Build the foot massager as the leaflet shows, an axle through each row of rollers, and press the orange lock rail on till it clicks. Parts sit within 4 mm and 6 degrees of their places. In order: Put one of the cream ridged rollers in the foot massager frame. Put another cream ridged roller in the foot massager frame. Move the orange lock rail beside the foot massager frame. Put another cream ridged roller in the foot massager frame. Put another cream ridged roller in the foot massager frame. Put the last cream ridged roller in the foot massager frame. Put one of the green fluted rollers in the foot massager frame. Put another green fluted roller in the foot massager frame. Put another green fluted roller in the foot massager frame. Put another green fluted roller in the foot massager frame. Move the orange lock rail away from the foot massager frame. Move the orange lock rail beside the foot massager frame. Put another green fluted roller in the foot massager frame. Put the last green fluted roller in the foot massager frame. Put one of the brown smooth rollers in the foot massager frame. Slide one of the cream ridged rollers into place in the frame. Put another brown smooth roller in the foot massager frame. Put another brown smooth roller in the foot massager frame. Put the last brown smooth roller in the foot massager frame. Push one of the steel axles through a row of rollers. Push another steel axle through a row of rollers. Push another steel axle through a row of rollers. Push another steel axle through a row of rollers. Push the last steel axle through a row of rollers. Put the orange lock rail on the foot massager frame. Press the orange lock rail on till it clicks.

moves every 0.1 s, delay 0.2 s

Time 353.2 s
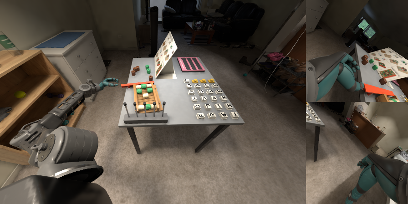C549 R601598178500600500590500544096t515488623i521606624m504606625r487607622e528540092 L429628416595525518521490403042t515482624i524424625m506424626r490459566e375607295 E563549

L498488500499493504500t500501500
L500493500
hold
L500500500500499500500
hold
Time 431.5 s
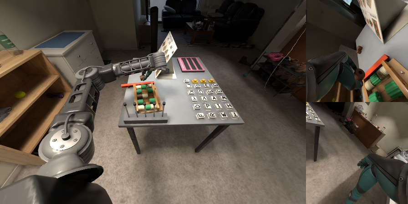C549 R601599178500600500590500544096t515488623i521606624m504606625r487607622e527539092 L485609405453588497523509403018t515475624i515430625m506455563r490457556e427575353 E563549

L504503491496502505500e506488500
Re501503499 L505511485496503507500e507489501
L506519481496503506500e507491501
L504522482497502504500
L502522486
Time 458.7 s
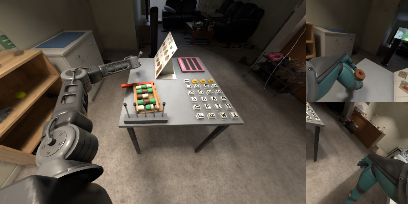C549 R601599178500600500590500544096t515488623i521606624m504606625r487607622e528540092 L471614462540568562579509439018t515477624i515432625m507456563r490457555e414574348 E563549

L515497471490507515500
L515497470490507514500
L514497470490507514500
L514497470490507514500
L515496470489507514500
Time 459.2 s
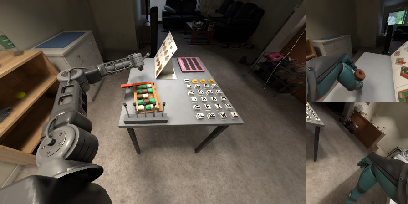C549 R601599178500600500590500544096t515488623i521606624m504606625r487607622e528540092 L478612445527586544567517427018t515477624i515432625m507456563r490457555e411574347 E563549

L516496470489507515500
L515497471490508515500
L514498471490508514500
L514498471490507514500
L515497471490507515500
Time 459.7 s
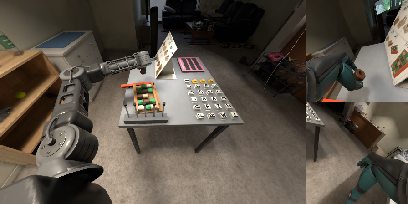C549 R601599178500600500590500544096t515488623i521606624m504606625r487607622e528540092 L484611428505597524550519415018t515477624i515432625m507456563r490457555e415572349 E563549

L515498471490507515500
L515498471490507514500
L515498470490507514500
L515497470490507515500
L516498470489507515500
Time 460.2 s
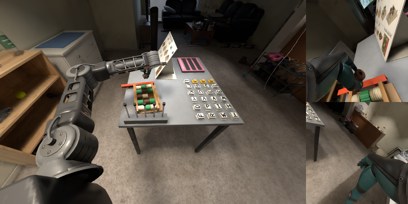C549 R601599178500600500590500544096t515488623i521606624m504606625r487607622e528540092 L490610413484598510536515408018t515477624i515432625m507456563r490457555e421571351 E563549

L517498470490507514500
L516500469490506514500
L515504468490506514500e523490503
L512511470492505511500e518486502
L508515473495504507500e513488501
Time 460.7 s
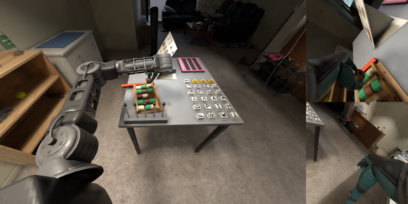C549 R601599178500600500590500544096t515488623i521606624m504606625r487607622e528540092 L497609397460592497522507403018t515477624i515432625m507456563r490457555e431569353 E563549

L504520478497502504500e506496500
L502521482
L501518487
L500514489
L500509494
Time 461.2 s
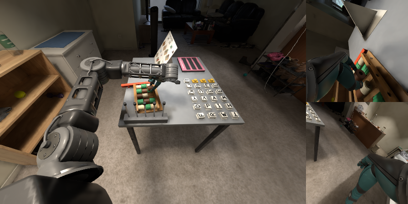C549 R600598178500600500590500544096t515488623i521606624m504606625r487607622e527539092 L499617385451587494516502401018t515477624i515432625m507456563r490457555e437565354 E563549

hold
hold
hold
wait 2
L501501499
L501503498
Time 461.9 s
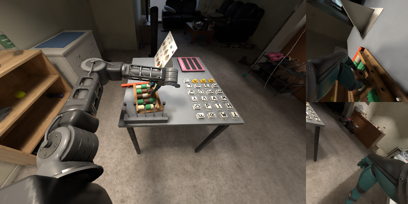C549 R601598178500600500590500544096t515488623i521606624m504606625r487607622e527539092 L499620383451587494516502401018t515477624i515432625m507456563r490457555e437566354 E563549

L501504499
L500505500
L500505500
L500505500
L501505500
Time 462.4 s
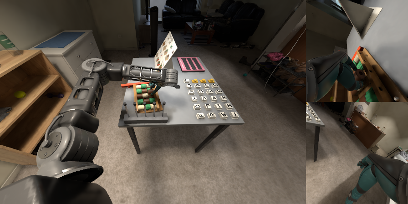C549 R601598178500600500590500544096t515488623i521606624m504606625r487607622e527539092 L500622382451587494516502401018t515477624i515432625m507456563r490457555e437566354 E563549

L501506500
L501506500
L500506500
L500505500
L500505500
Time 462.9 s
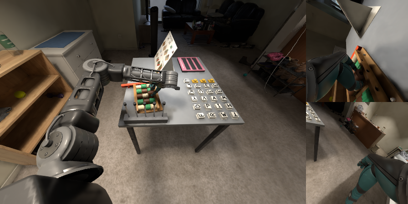C549 R601598178500600500590500544096t515488623i521606624m504606625r487607622e527539092 L500625382451587494516502401018t515477624i515432625m507456563r490457555e438566354 E563549

L500505500
L500506500
L500505500
L500505500
L500504500
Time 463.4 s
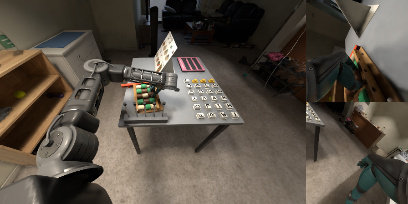C549 R601598178500600500590500544096t515488623i521606624m504606625r487607622e527539092 L500628382451587494516502401018t515477624i515432625m507456563r490457555e438567354 E563549

L500503500
L500502500
L500502500
L500503500
L500503500
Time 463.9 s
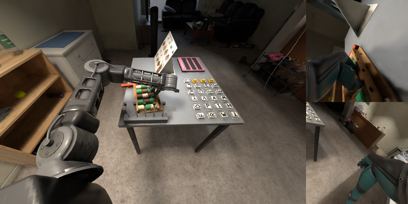C549 R601598178500600500590500544096t515488623i521606624m504606625r487607622e527539092 L500629382451587494516502401018t515477624i515432625m507456563r490457555e439568354 E563549

hold
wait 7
Lt501491498i502508498
Lt500498500i500502500
Lt500502500i500498500
hold
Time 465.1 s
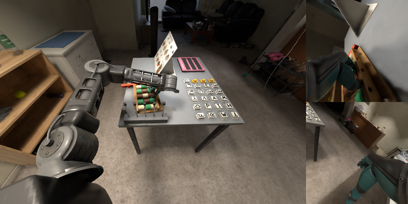C549 R601598178500600500590500544096t515488623i521606624m504606625r487607622e527539092 L500630382451587494516502401018t514477624i515432625m507456563r490457555e439568354 E563549

hold
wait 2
R500498500 L500498499
R500493500e500493500 L500493499e501493500
R500485500e500485500 L500486500t501500500e501485500
R501478500e500479500 L501479501e501479500
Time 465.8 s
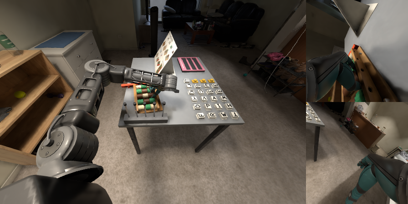C549 R600598178500600500590500544096t515488623i521606624m504606625r487607622e527539092 L500630382451587494516502401021t514479624i515429625m507456563r490457555e439568354 E563549

R500474500e499478500 L501474500i500499500m500501504r500502504e500478500
R500474500e499478500 L500474500m500500506r500503506e499478500
R500477500e500479500 L499477500m500500507r500502508e499479500
R500479500e501479500 L499479500m500500506e500479500
R500479500e500478500 L500478500m500500502r500500504e501478500
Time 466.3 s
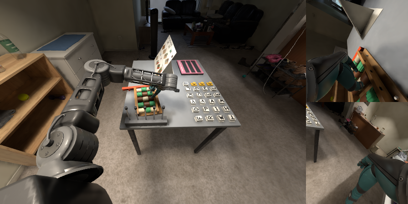C548 R599594180500600500590500544096t515488623i521606624m504606625r487607622e526536094 L497626384451587493517502401021t515479624i515429625m507456567r490459560e436564356 E563549

R500478500e500478500 L501478500m500500502r500500503e501478500
R500479500e500478500 L500479500m500500502e501478500
R500479500e500478500 L500479500e500478500
R500478500e500478500 L500478500m500500502e500478500
R500478500e500478500 L500477500e500478500
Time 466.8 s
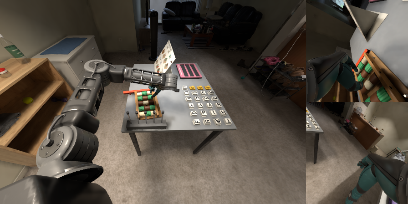C550 R598594181500600500589500545096t515488623i521606624m504606625r487607622e525537094 L494626384451587493518502402021t515479624i515428625m507456572r490460566e433565355 E563549

R500478500e500478500 L500479500e500478500
R500479500e500478500 L500479500e500478500
R500480500e500478500 L500480500e501479500
R500485500e501479500 L500484500e501479500
R500492500e501487500 L500492500e501487500
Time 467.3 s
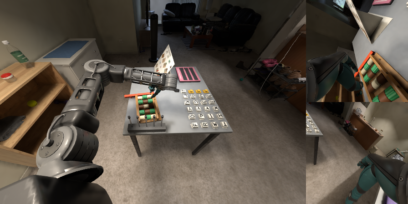C549 R603596180500600500589500546096t515488623i521606624m504606625r487607622e531539093 L498628382451587493519502402021t515479624i515428625m507456574r490459566e437567353 E563549

hold
hold
hold
hold
R500499500
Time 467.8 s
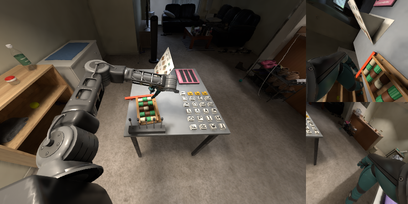C549 R603600179500600500589500545096t515488623i521606624m504606625r487607622e530541093 L499632382451587493518502402021t515479624i515428625m507456574r490459566e439569354 E563549

B500500502
B501499507
B503499515
B505498523
B506497531
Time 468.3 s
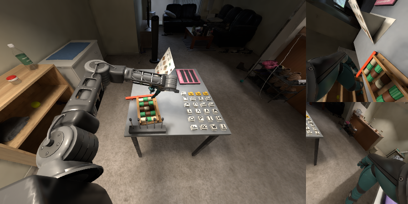C549 R603600181500600500589500546096t515488623i521606624m504606625r487607622e532541094 L498632382451587492519502402021t515479624i515428625m507456574r490459566e437569353 E563549

B506496538
B508496545
B509495552
B510493559
B511492564
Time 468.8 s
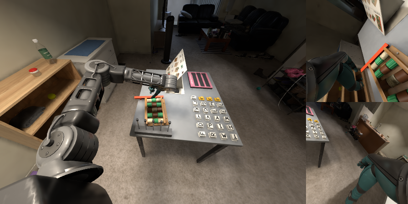C549 R603597183500600500588500548096t515488623i521606624m504606625r487607622e531538093 L493629382451587491521502402021t515479624i515428625m507456574r490459566e435567352 E563549

B512491569
B513490574
B513488579
B512487582
B512486585
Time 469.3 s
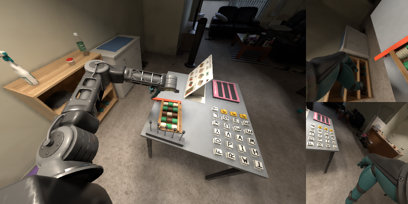C549 R607601188500600500586500551096t515488623i521606624m504606625r487607622e540542097 L490633384452587490524502403021t515479624i515428625m507456574r490459566e432571351 E563549

B512485587
B511484588
B510483589
B508483589
B507483589
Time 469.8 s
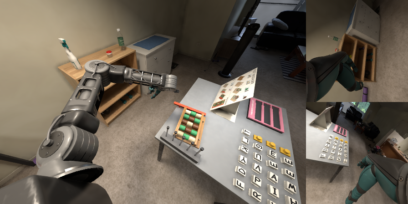C549 R605601187500600500587500549096t515488623i521606624m504606625r487607622e532543095 L494633385452587491522502402021t515479624i515428625m507456574r490459566e437571355 E563549

B506483588
B505484586
B503485583
B502486580
B501486576
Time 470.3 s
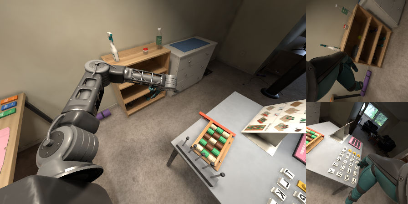C549 R609600186500600500586500551096t515488623i521606624m504606625r487607622e543541095 L493632382452587490524502403021t515479624i515428625m507456574r490459566e434569349 E563549

B501487571
B500489566
B499491560
B499492554
B499493547
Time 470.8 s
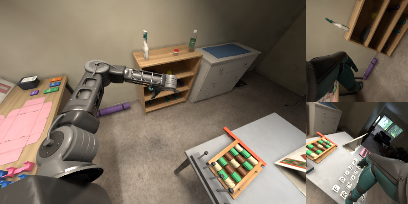C548 R604602182500600500587500549096t515488623i521606624m504606625r487607622e536543092 L492634379452587491522502402021t515479624i515428625m507456574r490459566e432572348 E563549

B499494541
B499496534
B499497526
B499498518
B500498510
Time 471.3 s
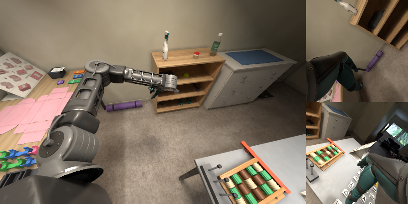C548 R604598182500600500588500547096t515488623i521606624m504606625r487607622e533539094 L496630383451587492520502402021t515479624i515428625m507456574r490459566e437567353 E563549

hold
hold
hold
hold
hold
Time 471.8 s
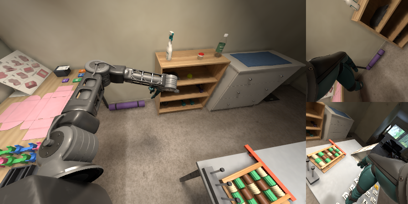C549 R598601179500600500589500546096t515488623i521606624m504606625r487607622e527542092 L493633381451587493519502402021t515479624i515428625m507456574r490459566e432571352 E563549

E499500
E487501
E464504
E433507
E400510
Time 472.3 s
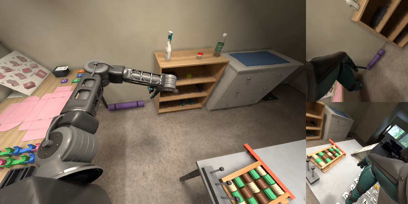C549 R598601180500600500589500546096t515488623i521606624m504606625r487607622e528542092 L491633381451587492519502402021t515479624i515428625m507456574r490459566e431571351 E561549

E372513
E350515
E338517
E336517
E343516
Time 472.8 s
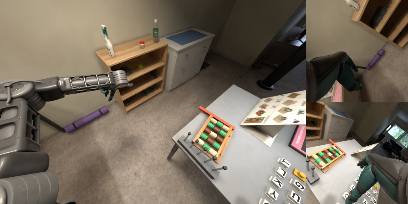C552 R614597237500600500555500583096t515488623i521606624m504606625r487607622e595538126 L424629361461587470564502424021t515479624i515428625m507456574r490459566e385566306 E529552

E360514
E386512
E418509
hold
hold
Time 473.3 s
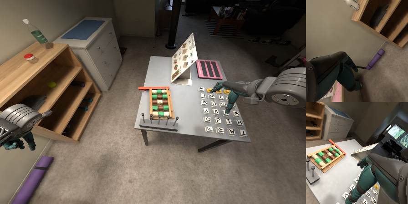C556 R575594318500600500481500598096t515488623i521606624m504606625r487607622e639535225 L352626273494587451600502490021t515479624i515428625m507456574r490459566e363564207 E486557

hold
hold
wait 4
Rr500497501
Ri501500500m501500500r500476499
Ri502500500m502500500r501442481
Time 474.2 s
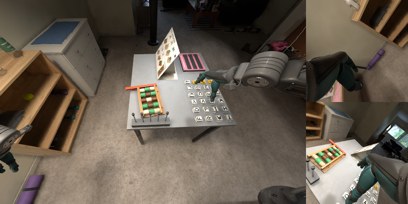C557 R564591326500600500465500594096t515488623i521606624m504606625r487606622e642532244 L351623245502587451600502507021t515479624i515428625m507456574r490459566e373561182 E480557

Rr502440455
Ri502500500r503461449
hold
hold
Rr500500495
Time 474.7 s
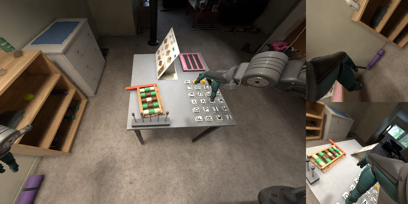C557 R564591326500600500465500594096t515488623i524605624m506606625r490540572e642532244 L351623245502587451600502507021t515479624i515428625m507456574r490459566e373561182 E480557

R500501501501499500500t500502500i500499500m500499500r500501496
R500503503503498499500
R499506506505496498500t500502501i500496501m500498500
R499509509508493496500t500503501m500496500
R499511512511491495500t500506501i500494501m500495500
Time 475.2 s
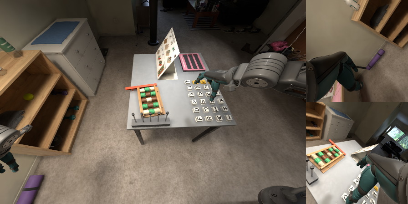C557 R564592327501600504462497593096t515490623i524604625m506605625r490540566e642533245 L351623245502587451600502507021t515479624i515428625m507456574r490459566e373561182 E480557

R500513513513490495500m500495500
R500515514514489495500t500506500i500495500m500495500
R499516514514489494500t500505500i500496500m500495500
R499516515514489494500t500505500i500496500m501495500
R500516515514489494500t500505500i500496500m501495500
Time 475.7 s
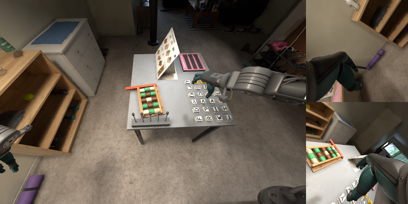C557 R564598334507597524448483584085t515497624i524596626m506598625r490541566e643535246 L351623245502587451600502507021t515479624i515428625m507456574r490459566e373561182 E480557

R501516514514489495500t500505500i500496500m500494500
R500515512514489495500t500505500i500496500m500495500
R498515509515489494500t500505500i500491500m500494500
R496514504515489494500t500505500i500496500m500495500
R494513499514489494500t500505500i500496500m500495500
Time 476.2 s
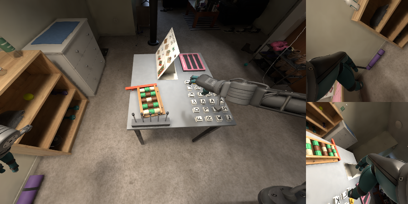C557 R564606342509587548430471566070t515505624i524590626m506590625r490541566e645543249 L351623245502587451600502507021t515479624i515428625m507456574r490459566e373561182 E480557

R493512495514489494500t500505500i500496500m500495500
R492512493514489494500t500504500m500495500
R492512491514489495500t500504500i500496500m500495500
R492512491514489494500t500504500i500495500m500495500
R492512492514489494500t500504500i500495500m500495500
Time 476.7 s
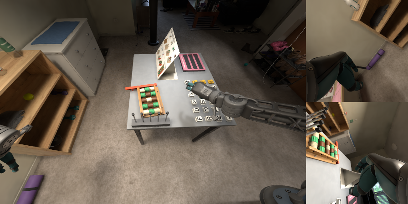C557 R560612341506571570416465543056t515511624i524582626m506582625r490541566e647550249 L351623245502587451600502507021t515479624i515428625m507456574r490459566e373561181 E480557

R492512493514489494500t500509500i500495500m500495500
R492513492514489494500t500504500i500494500m500495500
R491513489514489494500t500504500i500494500m500495500
R489514484514489494500t500503500i500494500m500495500
R488514480514488494500t500504500m500495500
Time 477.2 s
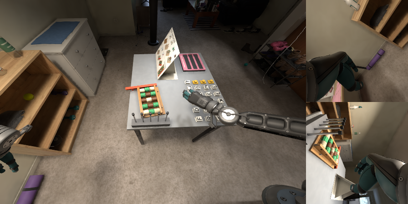C557 R556618337497552585407467517040t515519624i524574626m506575625r490541566e647556249 L351623245502587451600502507021t515479624i515428625m507456574r490459566e373561181 E480557

R487516475514488494500t500504500m500497500
R486516473514489495500t500501500i500498500m500499500
R484517471514489495500t500508499i500495499m500496499r500500499
R484518471514489494500t500501500i500499500m500499500r500500501
R485519471514489494500t500506499i500497499m500497499r500500499
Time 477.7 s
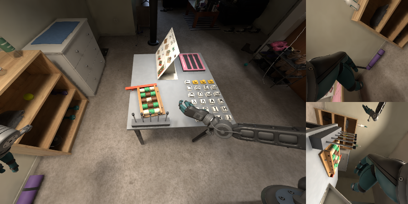C557 R548625324482528594403477488029t515524624i524568625m506569625r490541566e647562252 L351623245502587451600502507021t515479624i515428625m507456574r490459566e373561181 E480557

R485519472513490494500t500499500i500502500m500501500r500500501
R483518472513489495500i500501500
R479516475513489495500m500501501
R473513481511491495500
R470510487509493496500
